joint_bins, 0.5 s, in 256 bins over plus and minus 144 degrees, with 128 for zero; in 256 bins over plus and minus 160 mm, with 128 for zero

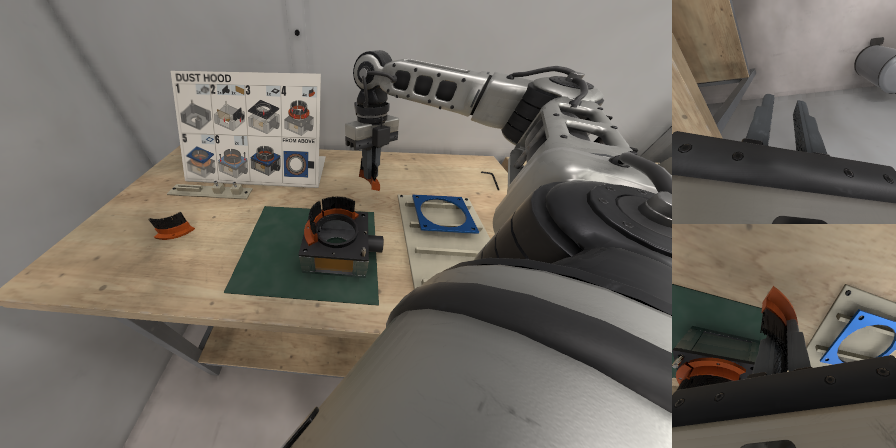R joints 93 78 -89 92 -85 102 31, 384 -454 99, -14 4 -99, -30 -95 1, 9. L joints 104 65 -90 122 -78 98 -101, 358 253 148, 0 0 -100, -36 93 0, 24. Torso joints 428. Base. Head -44 45. Camera 98 -57 401, 51 -49 -71, -70 -72 0

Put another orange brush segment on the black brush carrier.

131 133 133 149 137 130 165 0 128 128 128 128 128 128 128 55 128 128 128 128 128 128
